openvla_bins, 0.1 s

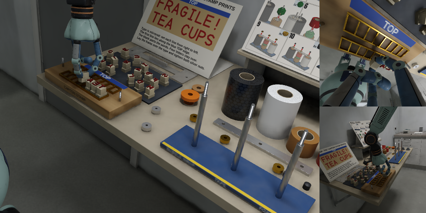R -218 -100 1027, -6 94 34, 77 26 -58, 26, tips 0 28 102, 16 8 147, -15 7 147. Base. Camera 589, 11 -82 -56

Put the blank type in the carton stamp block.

128 129 128 129 124 127 20 128 128 128 128 128 128 128 128 128 128 128 128
